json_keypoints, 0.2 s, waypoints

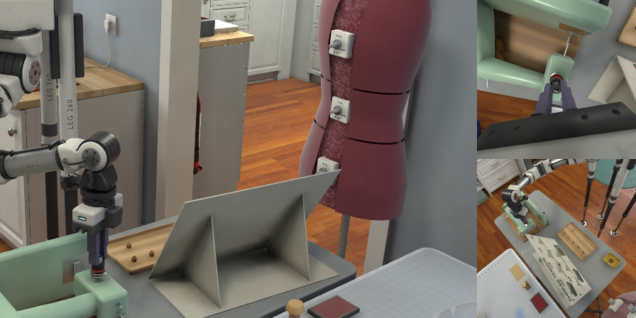R 779 70 164, 0 -1 -100, -69 73 -1, 17. Base. Camera 2052 -251 901, -84 41 -37, 41 91 7
{"arm": {"points": [779.3, 71.3, 284.1, 792.0, 56.3, 164.3, 766.5, 83.2, 164.0]}, "base": [0.0, 0.0, 0.000]}

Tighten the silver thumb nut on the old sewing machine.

{"arm": {"points": [779.9, 71.3, 284.3, 785.8, 54.2, 164.4, 772.7, 85.5, 164.1]}}
